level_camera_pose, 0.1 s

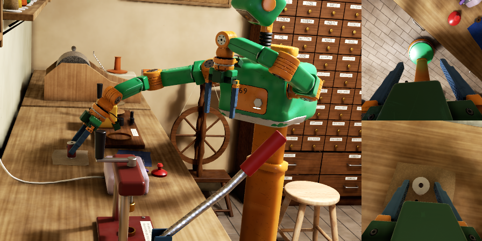R -330 573 1747, -55 81 -19, -29 3 96, 54. L 153 381 1644, 0 100 0, -83 0 55, 80. Camera 607, 2 25 97, 100 -8 0
R417643687445581481471503596054 L538595661500600500417500555080

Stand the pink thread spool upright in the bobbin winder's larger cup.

R417644687444581481471503596054
